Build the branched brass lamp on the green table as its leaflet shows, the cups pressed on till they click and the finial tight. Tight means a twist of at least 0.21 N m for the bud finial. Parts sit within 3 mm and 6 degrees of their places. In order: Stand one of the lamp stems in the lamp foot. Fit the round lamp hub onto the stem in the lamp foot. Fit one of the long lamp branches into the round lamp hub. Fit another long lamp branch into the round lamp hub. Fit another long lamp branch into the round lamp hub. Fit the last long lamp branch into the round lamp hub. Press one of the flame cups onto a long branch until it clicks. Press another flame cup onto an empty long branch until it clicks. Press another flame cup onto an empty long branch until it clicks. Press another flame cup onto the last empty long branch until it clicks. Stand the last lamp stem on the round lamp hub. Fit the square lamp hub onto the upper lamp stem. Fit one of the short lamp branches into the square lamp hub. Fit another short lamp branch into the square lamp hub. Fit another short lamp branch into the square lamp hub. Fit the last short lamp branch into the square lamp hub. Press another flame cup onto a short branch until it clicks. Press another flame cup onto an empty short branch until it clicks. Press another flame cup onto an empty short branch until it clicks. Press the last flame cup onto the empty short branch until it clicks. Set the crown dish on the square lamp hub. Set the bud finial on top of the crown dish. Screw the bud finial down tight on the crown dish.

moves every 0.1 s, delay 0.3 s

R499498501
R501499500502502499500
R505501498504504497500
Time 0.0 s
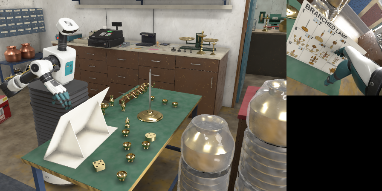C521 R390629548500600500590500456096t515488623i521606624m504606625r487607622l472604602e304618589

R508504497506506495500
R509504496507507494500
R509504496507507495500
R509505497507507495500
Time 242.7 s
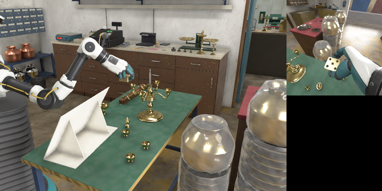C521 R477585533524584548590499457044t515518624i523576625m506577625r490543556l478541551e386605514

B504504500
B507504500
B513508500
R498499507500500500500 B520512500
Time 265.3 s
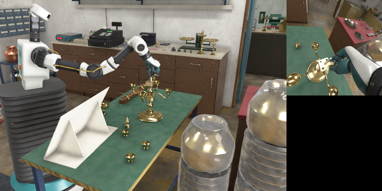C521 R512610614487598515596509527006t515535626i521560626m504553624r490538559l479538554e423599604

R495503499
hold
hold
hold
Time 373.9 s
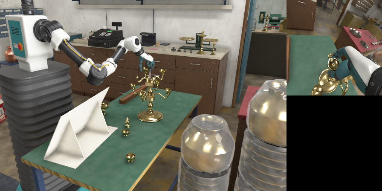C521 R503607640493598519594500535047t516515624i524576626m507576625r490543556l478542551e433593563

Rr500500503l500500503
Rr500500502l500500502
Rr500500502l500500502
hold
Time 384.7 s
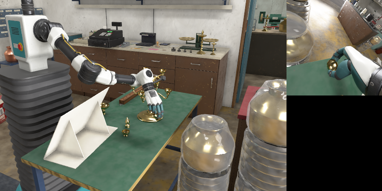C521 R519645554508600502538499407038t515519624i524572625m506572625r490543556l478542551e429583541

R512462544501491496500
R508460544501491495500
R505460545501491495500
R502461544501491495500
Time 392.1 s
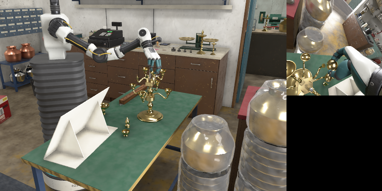C521 R515598597496600497551500414038t516519624i523572625m507572625r490543556l478542551e432582635

R509497512
R507502509501500500500
R502509502
R499509497
R497505497
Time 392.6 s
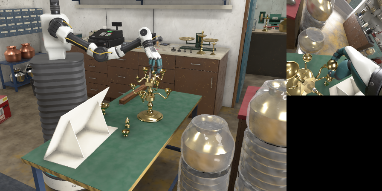C521 R517597599495600498551501414038t516519624i523572625m507572625r490543556l478542551e433580637

R497502498
R498502500
R499502501
R499503502
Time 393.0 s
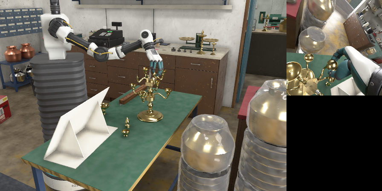C521 R518601599495600499551502414038t516519624i523572625m507572625r490543556l478542551e433580637

hold
hold
hold
R498499500501500499500
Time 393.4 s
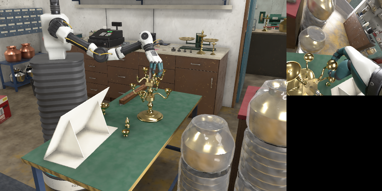C521 R518603599495600499551501414038t516519624i523572625m507572625r490543556l478542551e432581637

R498501500
R498503500
R498503501
hold
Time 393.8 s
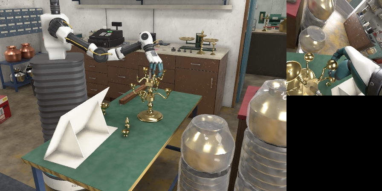C521 R518604599496600499551502414038t516519624i523572625m507572625r490543556l478542551e432582636

R499501502
hold
hold
R498502502
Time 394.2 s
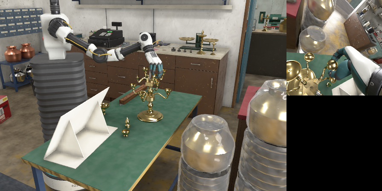C521 R518605599496600500551502414038t516519624i523572625m507572625r490543556l478542551e432582636

R498503502
hold
hold
hold
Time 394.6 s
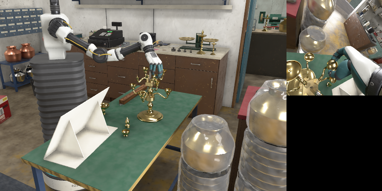C521 R518605598497600500551502414038t516519624i523572625m507572625r490543556l478542551e432582636

Rt500510499i499496500m500494499
Rt501500500i500499500m500499500
Rt500498500i500502500m500502500
Rt500496500i500504500m500504500
Rt500490500i500512500m500511500r500499502l500499501
Rt499488500i500512500m500513500r500499504l500499504
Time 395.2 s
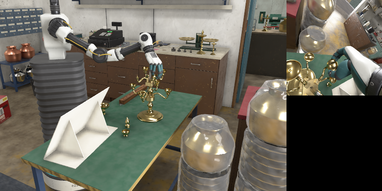C521 R518605598496600500551502414040t516518624i524573625m507573625r490543556l478542551e432582636

Rt499492500m500509500l500499503
Rt500498500r500499506l501499505
Rt500501500l500500503
Rr500499505l500500503
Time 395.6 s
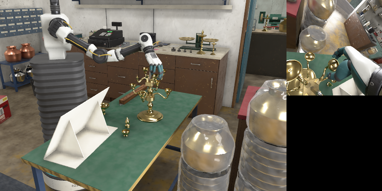C521 R518606599496600500552502414062t515507624i524584625m507584625r490542559l478541553e431583636

Rr500499503l500500502
Rr500500502
Rr500500501
Rl501499501
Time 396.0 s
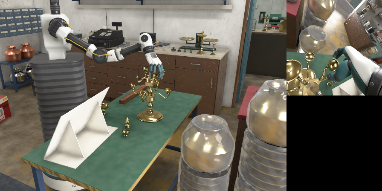C521 R518606599496600500551502414064t515507624i524586625m507586625r490540565l478540557e431583636

hold
R499492501t500498500i500503500m499502500
R499482501
R495474497500502499500i500502500
R486472489501506498500
R475477480502510498500
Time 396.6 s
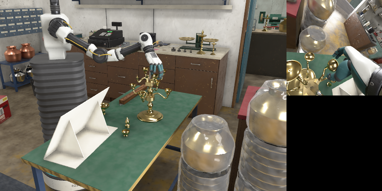C521 R518603599496600500551502414067t515506624i524588625m506587625r490540566l479539559e432582636

R465485472502513497500
R460495468501514496500
R459507468501514496500
R462519472501514497500
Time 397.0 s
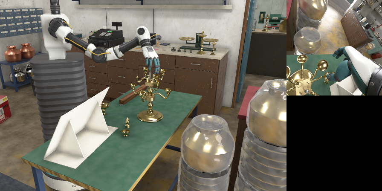C521 R511595593499600502542502409068t515506624i524588625m506588625r490540566l479539559e431582632

R467529476501514497500
R472535480501514496500
R475538483501513496500
R478539485500513497500
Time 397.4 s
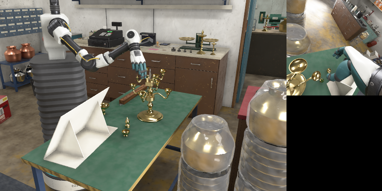C521 R495600580506600503522501403068t515506624i524588625m506588625r490540566l479539559e418589616

R480542486500514496500
R481545487500514496500
R481545488500514496500
R481546488499514496500
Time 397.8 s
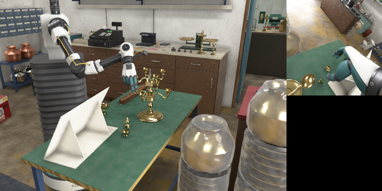C521 R485617572512599501503501400068t515506624i524588625m506588625r490540566l479539559e403595605

R482545488499513496500
R482546489499514496500
R482546489498514496500
R485546490498514497500
